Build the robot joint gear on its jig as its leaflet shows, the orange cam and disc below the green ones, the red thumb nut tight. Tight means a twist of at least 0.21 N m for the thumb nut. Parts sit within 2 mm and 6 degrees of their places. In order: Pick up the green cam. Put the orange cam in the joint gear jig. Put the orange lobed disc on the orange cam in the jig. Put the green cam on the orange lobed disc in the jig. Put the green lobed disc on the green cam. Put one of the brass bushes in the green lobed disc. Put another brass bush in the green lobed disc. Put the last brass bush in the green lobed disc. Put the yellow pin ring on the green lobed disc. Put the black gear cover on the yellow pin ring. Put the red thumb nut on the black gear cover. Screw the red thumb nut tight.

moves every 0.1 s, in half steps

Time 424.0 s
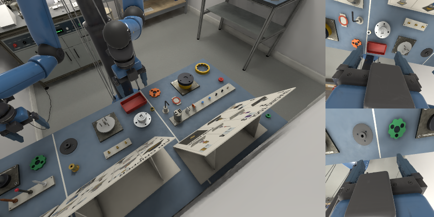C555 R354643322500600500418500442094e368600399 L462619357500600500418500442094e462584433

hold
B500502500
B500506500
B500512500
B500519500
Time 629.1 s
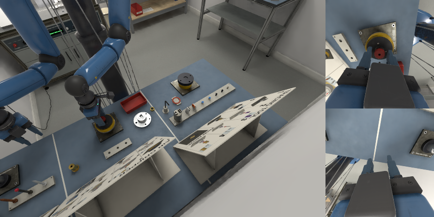C555 R353646317500600501442501418042e368605393 L418655343500600500482500598044e444594418

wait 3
L500498500500500500460
L500498500500500500460
L500500500500500500460
hold
L500500500500500500466
hold
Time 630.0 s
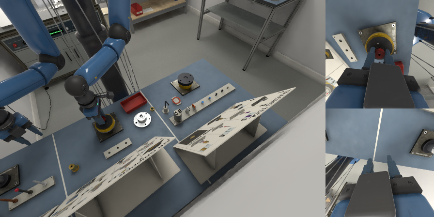C555 R353646317500600501442501418042e368605393 L418655343500600500482500598028e444594418

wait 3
L500500500500502500500
L500500500500506500500
L500498500500508500500
L500498500500508500500
hold
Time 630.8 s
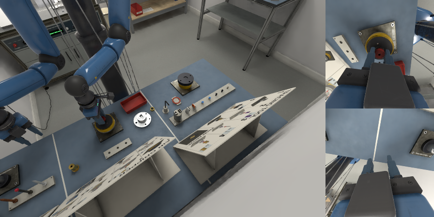C555 R353646317500600501442501418042e368605393 L418655343500600500487500599028e444594418

L500498502500504500500
hold
L500500502500504500500
hold
L500500502500504500500
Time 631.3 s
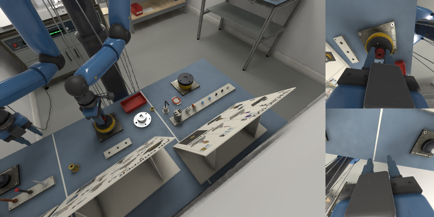C555 R353646317500600501442501418042e368605393 L418655343500600500488500599028e444594418

hold
L500500502500504500500
hold
L500500502500504500500
hold
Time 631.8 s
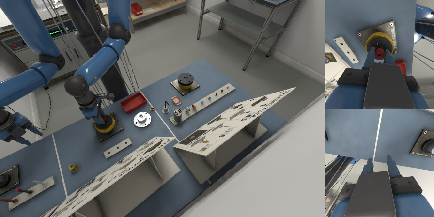C555 R353646317500600501442501418042e368605393 L418655343500600500491500600028e444594418

L500500500500504500500
L500500500500506500500
L500500500500508500500
L500500500500508500500
L500500500500508500500
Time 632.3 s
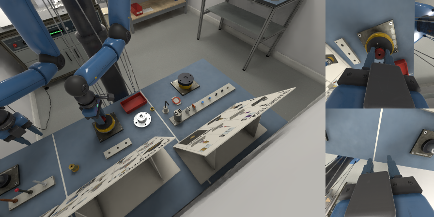C555 R353646317500600501442501418042e368605393 L418655343500600500495500600028e444594418

L500500500500508500500
L500498500500508500500
L500498500500508500500
L500498500500508500500
L500498500500508500500
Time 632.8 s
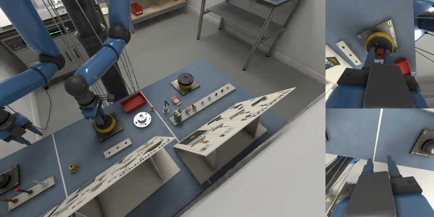C555 R353646317500600501442501418042e368605393 L418655343500600500502500600028e444594418

L500498500500508500500
L500498500500508500500
L500498500500508500500
hold
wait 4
L500496500
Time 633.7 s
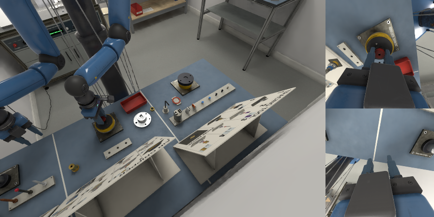C555 R353646317500600501442501418042e368605393 L418655343500600500506500600028e444594418

hold
hold
L500496500500506500500
L500496500500510500500
L500496500500512500500
L500496500500512500500
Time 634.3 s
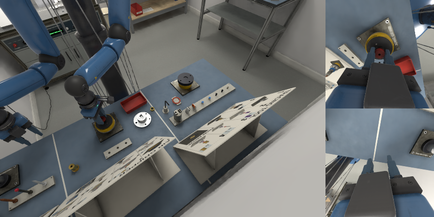C555 R353646317500600501442501418042e368605393 L418655343500600500513500599028e444594418

hold
L500498500498506500500
L500498500498506500500
L500498500500506500500
L500498500500506500500
